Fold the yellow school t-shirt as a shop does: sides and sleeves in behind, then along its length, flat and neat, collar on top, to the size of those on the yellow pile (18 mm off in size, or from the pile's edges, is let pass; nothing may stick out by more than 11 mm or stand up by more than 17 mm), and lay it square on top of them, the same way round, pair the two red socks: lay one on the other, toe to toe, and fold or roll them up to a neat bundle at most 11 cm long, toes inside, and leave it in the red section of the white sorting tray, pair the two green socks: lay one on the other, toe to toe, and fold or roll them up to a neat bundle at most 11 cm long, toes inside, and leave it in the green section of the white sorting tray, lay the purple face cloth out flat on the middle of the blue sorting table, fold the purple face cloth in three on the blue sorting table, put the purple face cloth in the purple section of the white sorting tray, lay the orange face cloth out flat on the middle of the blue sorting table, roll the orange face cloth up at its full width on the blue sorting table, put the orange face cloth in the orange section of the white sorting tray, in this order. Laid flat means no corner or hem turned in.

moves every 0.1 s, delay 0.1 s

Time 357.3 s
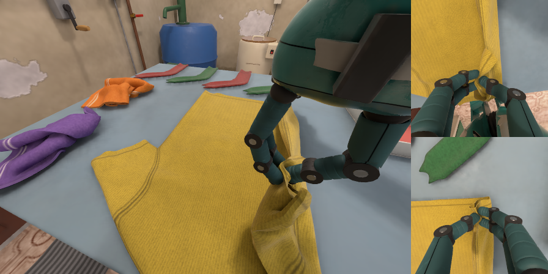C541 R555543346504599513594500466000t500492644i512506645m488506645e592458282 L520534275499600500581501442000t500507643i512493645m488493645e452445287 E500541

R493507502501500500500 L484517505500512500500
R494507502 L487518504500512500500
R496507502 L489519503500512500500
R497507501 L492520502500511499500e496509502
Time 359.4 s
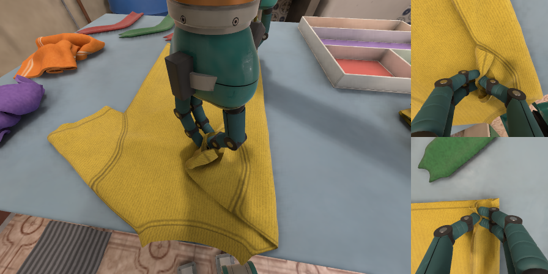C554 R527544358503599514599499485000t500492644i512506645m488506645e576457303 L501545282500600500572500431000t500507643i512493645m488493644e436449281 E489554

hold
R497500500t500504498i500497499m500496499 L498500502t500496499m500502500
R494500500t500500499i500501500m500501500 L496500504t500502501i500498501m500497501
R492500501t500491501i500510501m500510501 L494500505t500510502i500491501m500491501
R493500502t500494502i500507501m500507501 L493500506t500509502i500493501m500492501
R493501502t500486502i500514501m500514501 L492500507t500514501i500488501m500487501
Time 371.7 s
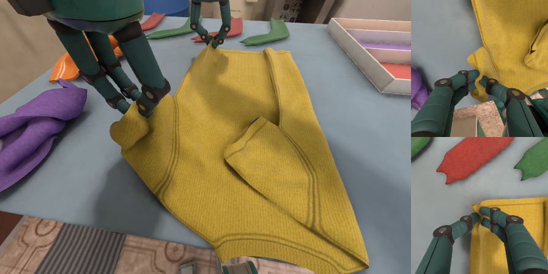C554 R505541361508598519599494485000t500492644i512508646m488508646e554458304 L481530285501600499589498455000t500507644i512492646m488492646e415438273 E489554

R508496499 L522490496499489500500e520491506
R509496499 L524491496500489500500i500505498e523491506
R509498499500500501500m500498499 L525492496500489500500i500506498m500506498
R508499498t500502499 L526492495500489500500
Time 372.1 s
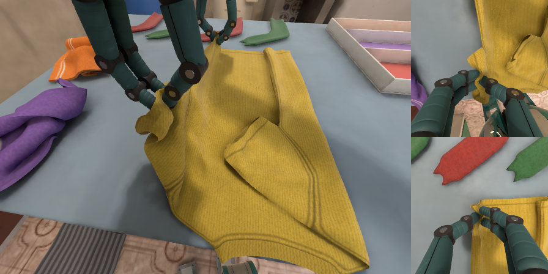C554 R509539361508598519599495485000t500492645i512508646m488508646e559456304 L491525284501600499596499471000t500507644i512492646m488492646e424435276 E489554

R508500498 L526495495500489500500
R508500498m500498500 L526497495500489500500t500494497
R509500499500500501500 L527500495500489500500
R508501498 L527503497500489500500
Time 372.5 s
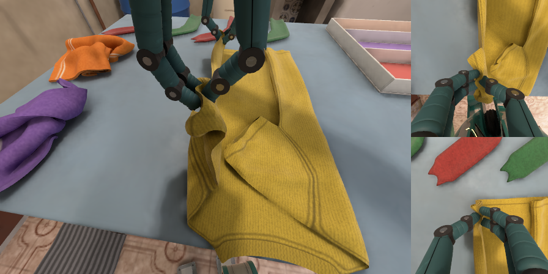C554 R512538360507598519599496485000t500492644i512508646m488508646e563455304 L502523282501600499599499487000t500507644i512492646m488492646e434434278 E489554

R509502499i500498499 L526505497500489500500
R508503499 L525507497500489500500
R508503499 L523509497500489500500
R508504498500500501500 L521511496500489500500
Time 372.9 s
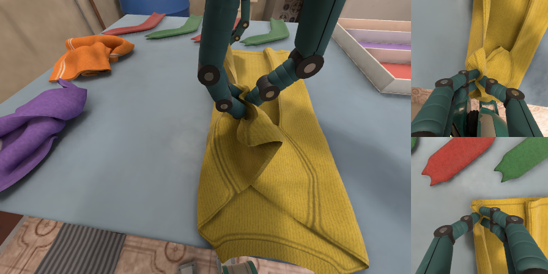C554 R515539360506598519599497485000t500492644i512507646m488508646e567455304 L513525280501600499600499504000t500507644i512492646m488492646e446437279 E489554

R507506498 L519512496500489500500
R506506499 L518513497500489500500
R505505500 L516515498500489500500
R504505500500500501500 L513518498500489500500
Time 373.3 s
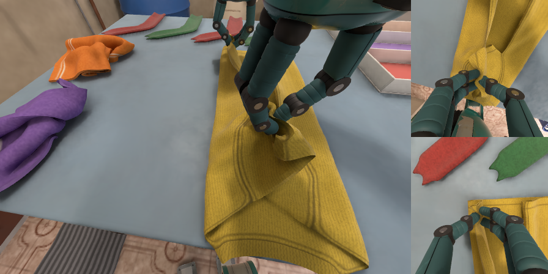C554 R518541359505598519599498485000t500492644i512507646m488508646e570455304 L521531279500600499598500520000t500507644i512492646m488492646e454441280 E489554

R504506500 L511519498500489500500
R504507499 L509520499501489500500
R503508500 L507521499501489500500e513509499
R502508500501500501500 L504520499500489500500
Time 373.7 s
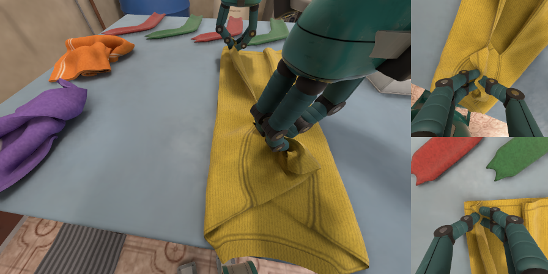C554 R520544359504598519599499485000t500492644i512507646m488508646e571457304 L526539278500600500593500536000t500507644i512492646m488492646e460446280 E489554

L502512500
L501505500500498500500
hold
L499500500
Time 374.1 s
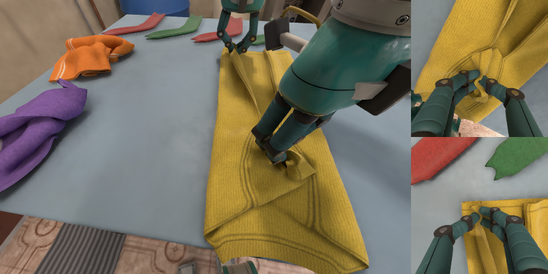C554 R520545359503598520599500485000t500492644i512507646m488507646e572457304 L527543278500600500590500543000t500507644i512493646m488492646e462448280 E489554

hold
R503500500 L501499501t500497499i500503499m500503499
R506499499 L503499501t500503500i500498500m500498500
R508499498t500499500i500501500m500501500 L505498502t500512502i500490501m500490501
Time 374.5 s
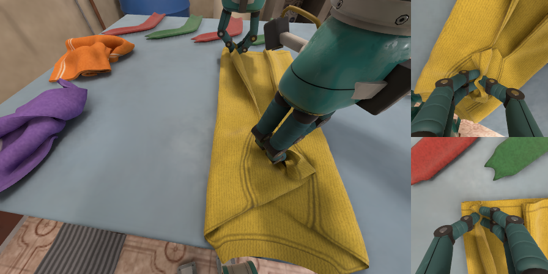C554 R522545359503598520599500485000t500492644i512507646m488507646e573457304 L527543278500600500590500543000t500507644i512492646m488492646e462448280 E489554

R508499498t500497500i500503500m500503500 L506498503t500508502i500494501m500494501
R509499498t500487501i500513501m500513501 L508498503t500513501i500488501m500488501
R509499498t500494501i500505501m500505501 L510499503m500492500
R511500498t500489501i500511501m500511501 L512500504
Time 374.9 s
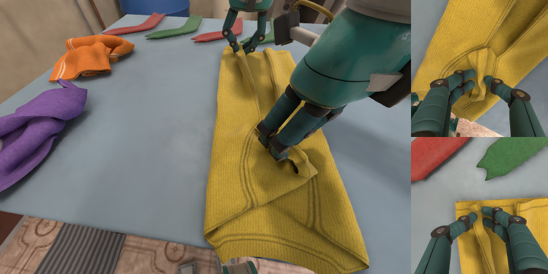C554 R525544358503598520599500485015t500483645i512515647m488515647e576456303 L530542280500600500590500543023t500521646i512481647m488481647e465448279 E489554

R514500498m500507500 L514501505
R516500499i500506500 L515501505
R516500499 L515501504
R514498498 L515499505
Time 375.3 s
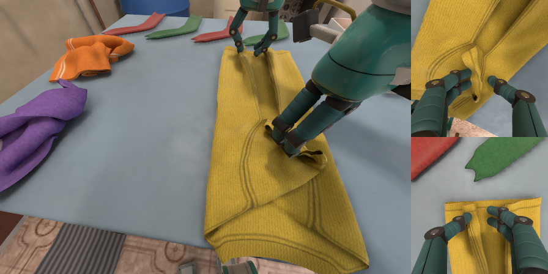C554 R532544357503598520599500485028t500477646i512522647m488522647e582455302 L536543282500600500590500543028t500523645i512478647m488478647e470451278 E489554

R511496497 L514496506
R508492498 L511491505
R506488500 L508486504
R504483500 L505482503
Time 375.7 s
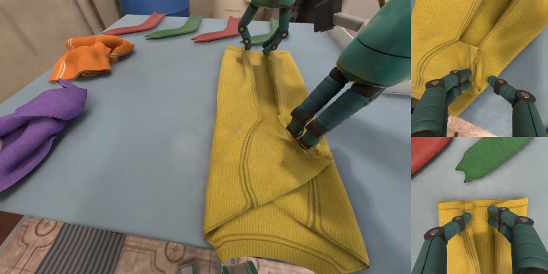C554 R535541356503598520599500485028t500477646i512522647m488522647e586453301 L541539284500600500590500543028t500523645i512478647m488478647e473451277 E489554

R503481500 L503480501
R501487500 L501487500
R500495500
hold
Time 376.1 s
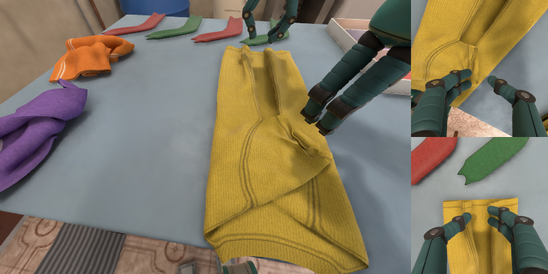C554 R536536356503598520599500485028t500477646i512522647m488522647e587450300 L542534284500600500590500543028t500523645i512478647m488478647e473448276 E489554

hold
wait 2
R499500500
R497501500 L498500501500499500500 B500499498
R494501500500499500500 L496500501 B500499495
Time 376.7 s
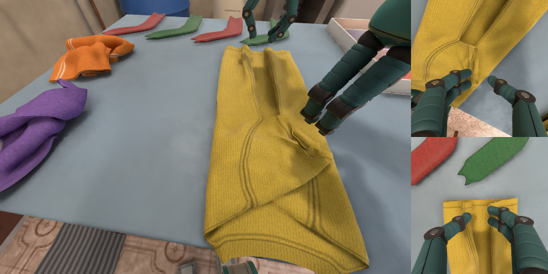C554 R536536356503598520599500485028t500477646i512522647m488522647e587450300 L542534284500600500590500543028t500523645i512478647m488478647e473447277 E489554

R491500501 L495500501500499500500 B501499493
R488500501500498500500 L493500500500498500500 B501498491
R485500501500497500500 L491500501500497500500 B502498488
R483500500500497500500 L490500501500497500500 B502498486
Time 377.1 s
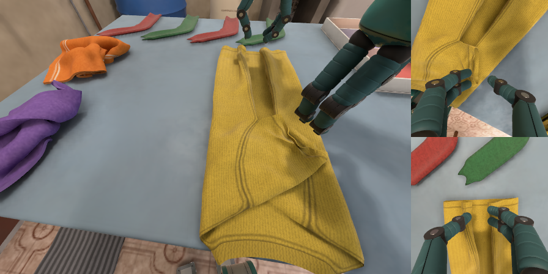C554 R532536357503598520599500487028t500477646i512522647m488522647e584450301 L540534284500600500589500545028t500523645i512478647m488478647e471447277 E489554

R481500500500497500500e484499504 L489500501500497500500 B502497484
R478500500500497500500 L488500501500496500500 B502496482
R477500499500496500500 L487500501500496500500 B502496481
R475500499500495500500 L485500501499496500500 B502497480
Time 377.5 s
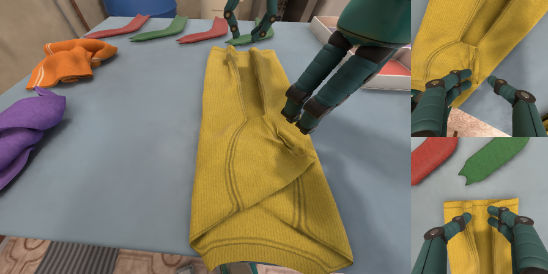C554 R524536357502598520600500491028t500477646i512522647m488522647e578450302 L535534285500600500587500550028t500523645i512478647m488478647e467445278 E489554

R474500499500496500500 L484500502500496500500 B502496478
R472500498500496500500 L483500501500495500500 B502496477
R472500498500495500500 L484500500500495500500 B503496477
R472500497500495500500 L484500500500496500500 B503496477
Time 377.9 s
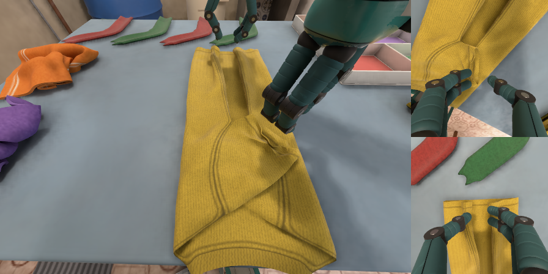C554 R512536356501598520600500499028t500477646i512522647m488522647e568453304 L527534285500600500583500556028t500523645i512478647m488478647e460443280 E489554

R471500496500495500500 L483500500500496500500 B503495476
R471500496500495500500 L482500499500495501500 B503495476
R472500496500495500500 L484500499500495501500 B503496477
R473500495500496500500 L484500499499495500500 B502496477
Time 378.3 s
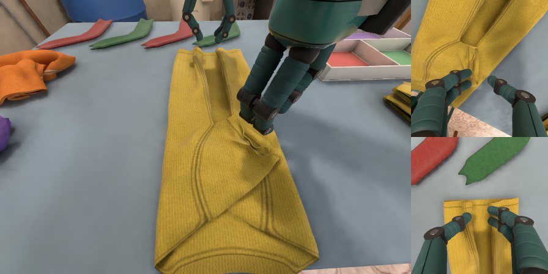C554 R501536355499598520600500505028t500477646i512522647m488522647e560454304 L521534285500600500579500561028t500523645i512478647m488478647e454442280 E489554

R474500494500496500500 L484500499499495500500 B502496478
R475500495500496500500 L485500498500496500500 B502496479
R478500495500496500500 L487500498500497500500 B502497481
R479500495500496500500 L487500498500497500500 B502497482
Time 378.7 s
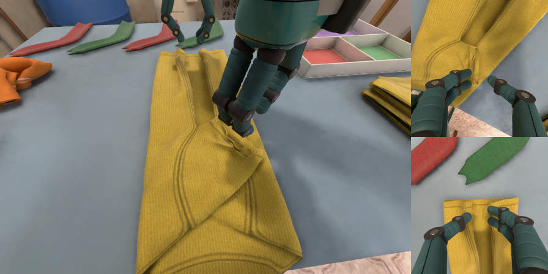C554 R488536353498598520599499512028t500477646i512522647m488522647e550456303 L514534285500600500575500566028t500523645i512478647m488478647e448440281 E489554

R481500495500497500500 L489500498500497500500e493494499 B502497484
R483500496500497500500 L490500499500497500500 B502497486
R487500497 L492500499500497500500 B501498488
R489500497501498500500 L493500499 B501498490
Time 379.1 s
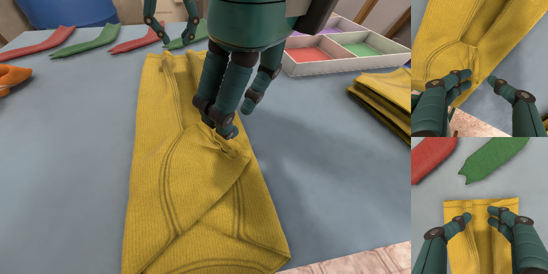C554 R480536351497598520599499517028t500477646i512522647m488522647e544457302 L509534284500600500572500570028t500523645i512478647m488478647e444438280 E489554

R491500497 L495500499500499500500 B501499493
R494500498500499500500 L497500499500499500500 B501499495
hold
L499500500
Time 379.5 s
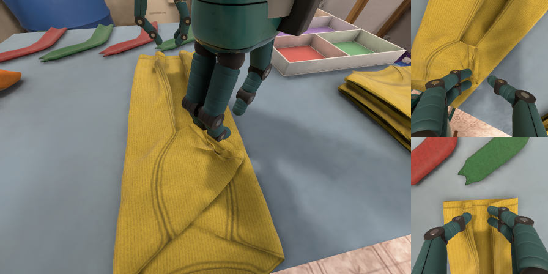C554 R477536350497598520598499519028t500477646i512522647m488522647e541457302 L507534284500600500570500571028t500523645i512478647m488478647e443438280 E489554

hold
hold
hold
L499500500i500499500m500499500
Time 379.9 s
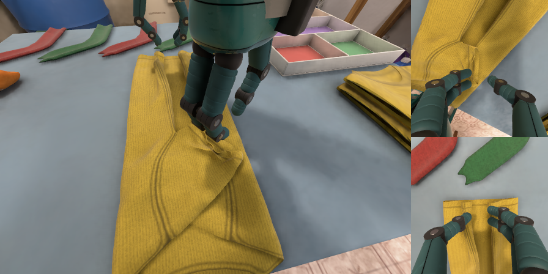C554 R477536350497598520598499519028t500477646i512522647m488522647e541457302 L507534284500600500570500571028t500523645i512478647m488478647e442438280 E489554

R503499500499504500500t500496500i500504500m500504500 L493499502500498500500t500504500i500496500m500496500
R505499501498508501500 L485498503500496500500
R507498503498512501500 L476497504500493500500
R510499503497515501500 L470497504500491500500
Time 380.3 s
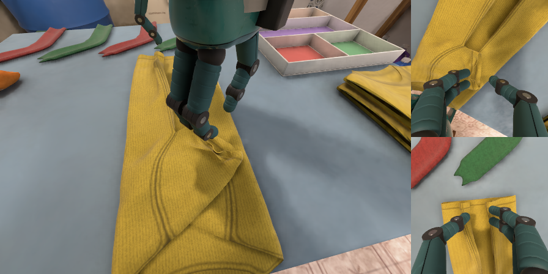C554 R479535350498598518600500508035t500473646i512525647m488526647e542457302 L501533285500600500566500575035t500527646i512475647m488475647e437436279 E489554

R511499503496517501500 L467497507500490500500
R511499503496517501500 L468497509500490500500
R510499504496517501500 L470497511500490500500
R510499503496518501500 L471498511500490501500
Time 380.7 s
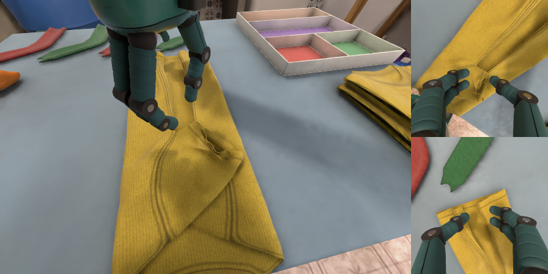C554 R484535351500599513599502483036t500473646i512526647m488526647e543458302 L487531288501600500554499584036t500527646i512474647m488474647e424434276 E489554

R509500502497518501500 L473498513499490501500
R508500502497517501500 L475498514499491500500
R508500502496517501500 L477499515500491500500
R507500502496517501500 L479500516501490500500e489498495
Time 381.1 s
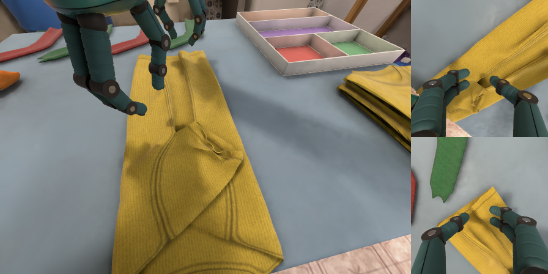C554 R487535352501600507591502458036t500473646i512526647m488526647e544458303 L476531294500600500542500591036t500527645i512474647m488474647e416434273 E489554

R506499502496517501500 L482500518500490500500
R506499502496517501500 L486500520500490500500
R504499502497517501500 L489500521500490500500
R504500501497516501500 L492501522500490500500
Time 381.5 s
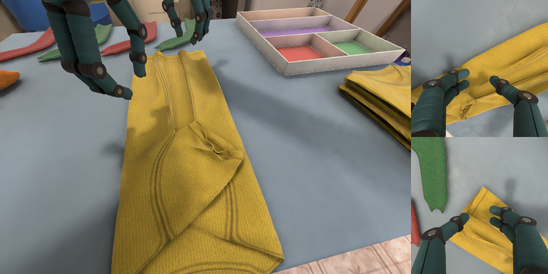C554 R490534353501600502577501436036t500473646i512526647m488526647e543459303 L470531303500600500527500596036t500527645i512474647m488474647e413435272 E489554

R503500500498515501500 L493501523500491501500
R504500502499514500500 L494501525500491501500
R504501502500513499500 L495501527500491500500
R503502501500513499500 L495502529500491500500
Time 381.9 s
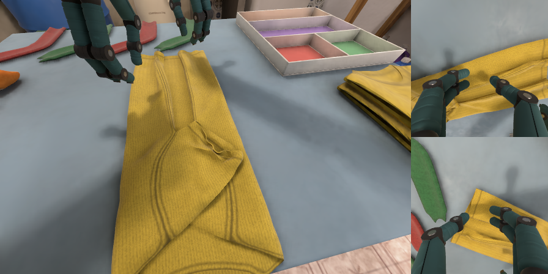C554 R491534353500600499561499421036t500473646i512526647m488526647e544460303 L467531313500600499514501599036t500527645i512474647m488474647e415438273 E489554

R502502501500513500500 L495504530500491500500
R502502502500514500500 L495504533500491500500
R503503502499513500500 L495506533500491500500
R502503501499513500500 L496507533500491500500
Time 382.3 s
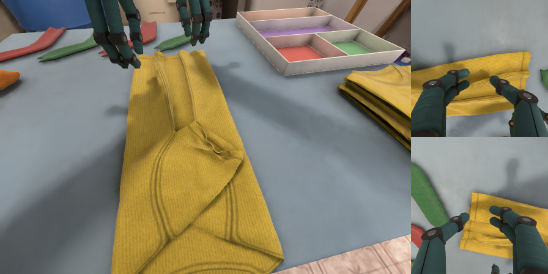C554 R492535354500600499545499410036t500473646i512526647m488526647e543460303 L465533327500600498500502600036t500527645i512474647m488474647e420444277 E489554

R502503501500513500500 L495507534500491500500
R501503501500513500500 L495506535500491500500
R501503500500512500500 L496505532500491500500
R501503499500510500500 L497504527501493501500
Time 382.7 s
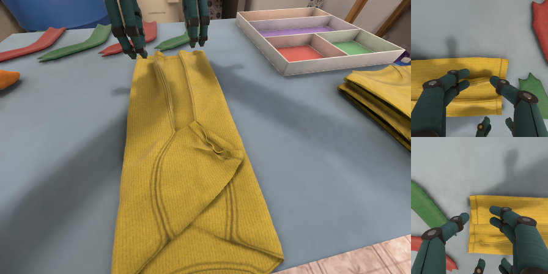C554 R493537354500600499527499404036t500473646i512526647m488526647e544461303 L464536341501600497487503599036t500527645i512474647m488474647e430453280 E489554

R501502500500507500500 L496503521501495501500
R501501500499505500500 L496503516501496500500
R500501499
hold
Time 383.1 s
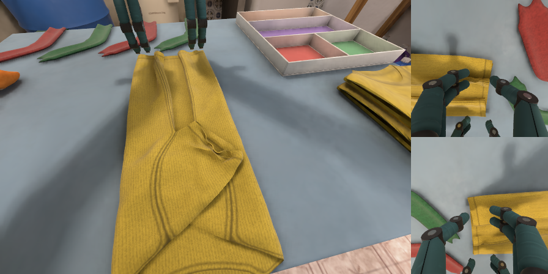C554 R493537354500600498519498402036t500473646i512526647m488526647e544461303 L462537348501600498481502598036t500527646i512474647m488474647e437459281 E489554

hold
L500500501
hold
hold
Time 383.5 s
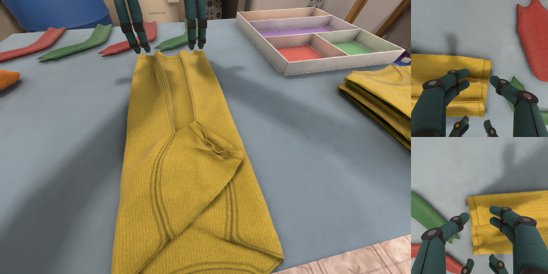C554 R493537354500600498519498402036t500473646i512526647m488526647e544461303 L462537348500600498481502598036t500527646i512474647m488474647e437459281 E489554

E502499
E516488
E536473
E548464
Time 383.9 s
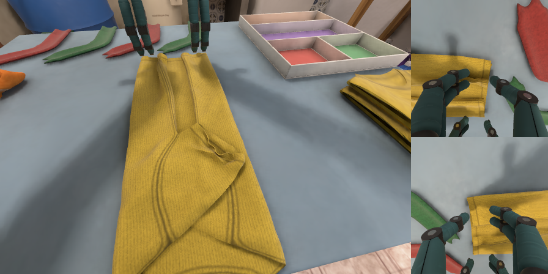C552 R500538353500600498514498401036t500473646i512526647m488526647e547462299 L469538349500600498487502599036t500527646i512474647m488474647e440460284 E492552

E541469
hold
hold
hold
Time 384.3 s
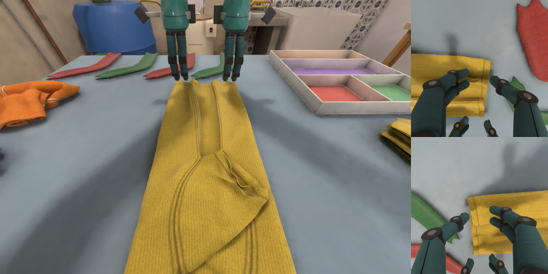C546 R517540351500600498500498400036t500473646i512526647m488526647e556464291 L485540351500600498501502600036t500527646i512474647m488474647e448462290 E500546

hold
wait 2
R500503502 L500503501499500500500
R500506503499501499500 L499507502498500500500
R500511503498501499500 L499512503497500501500
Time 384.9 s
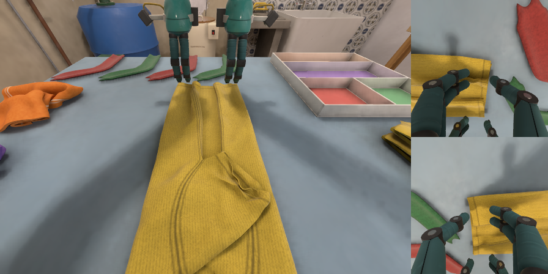C546 R518541351500600498499498400036t500473646i512526647m488526647e555466290 L486541351500600497501503600036t500527646i512474647m488474647e450464290 E500546

R500514504498500500500 L499515503
R500515502499500500500 L500515501499500500500
R500513500 L500512501
R500508500 L501510500e518514493
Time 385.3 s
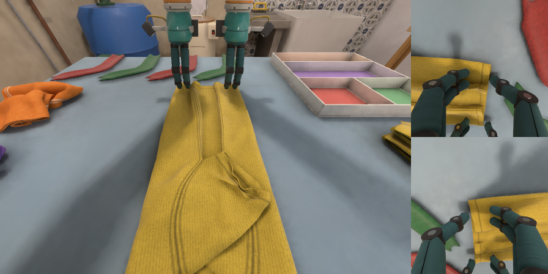C546 R518547352500600495498495400036t500473646i512526647m488526647e549471289 L485546352500600495501505600036t500527646i512474647m488474647e457471288 E500546

R500506501 L501508500e517512493
Le509507497
hold
hold
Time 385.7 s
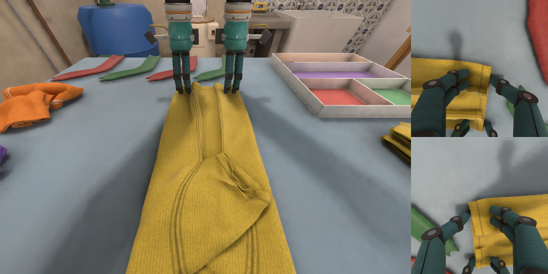C546 R518549352500600495498495400036t500473646i512526647m488526647e547473288 L486549352500600495501505600036t500527645i512474647m488474647e461475287 E500546

L500500501500500500500
Le500500501
hold
Li500499499
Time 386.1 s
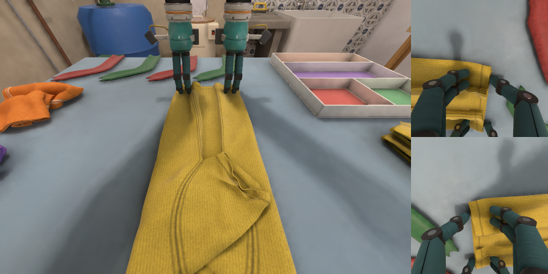C546 R518549352500600495498495400036t500473646i512526647m488526647e547473289 L486549352500600495501505600036t500527645i512474647m488474647e461475287 E500546

hold
hold
hold
R500501500 L500501500i500500501
R500502500 L500502500
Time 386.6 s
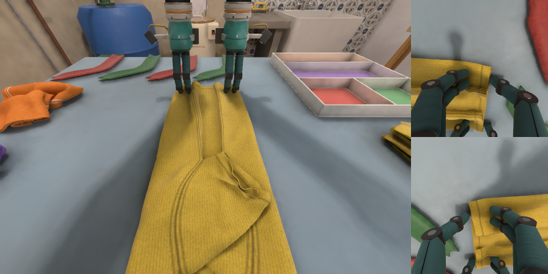C546 R518549352500600496498496400036t500473646i512526647m488526647e547472289 L486549352500600495501505600036t500527645i512473646m488474647e461475287 E500546

R500503500 L500503500
R500503499 L500503500
R500504500 L500503500
L500503500m500499500
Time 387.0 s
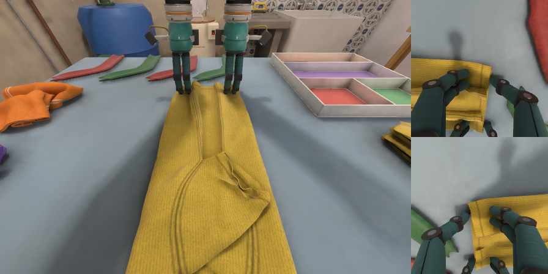C546 R518550352500600495498495400036t500473646i512525647m488526647e547473289 L486550352500600495501505600036t500527645i512474647m488474646e462475286 E500546

Ri500501500
hold
Li500499500
hold
R500502501m500501500 Lm500498501
Rt500500499
hold
R500502500t500503499i500499500m500499500 L500503500t500498499i500501500m500501500
R500502499t500506499i500497500m500497500 L500502499t500494499i500504500m500504500
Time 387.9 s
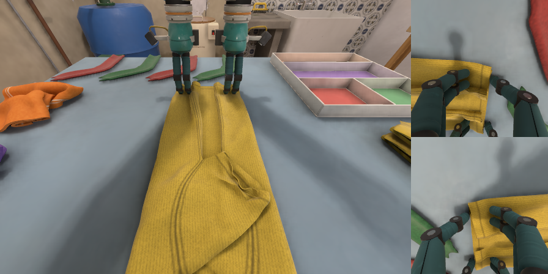C546 R518550352500600495499495400035t500473645i512525646m488526646e547473289 L486550352500600494501506600035t500527645i512474646m488475646e462475287 E500546

R500502498t500502501i500498501m500498501 L500502498t500491498i500506499m500506499
R500501498t500500501 L499502497t500491498i500506499m500506499
R500502498t500504499i500497500m500497500 L500502498t500492498i500506499m500506499
R500502497t500510497i500494498m500494498 L500502498i500506499m500506499
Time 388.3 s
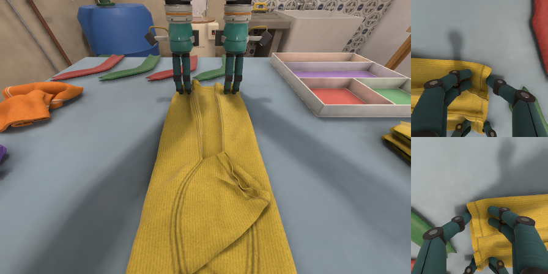C546 R518549351500600495498495400029t500476646i512522646m488522646e550472289 L486550351500600494501506600021t500518643i512480645m488480645e456472289 E500546

R500502497t500510497i500493498m500493498 L499502498t500496499m500505499
R500502498t500507498 L499502498t500497500i500505500m500505500
R500502498t500504499i500496500m500496500 L499502498t500497500m500504500
R501502498t500503500i500497500m500497500 L499502497t500497500i500504500
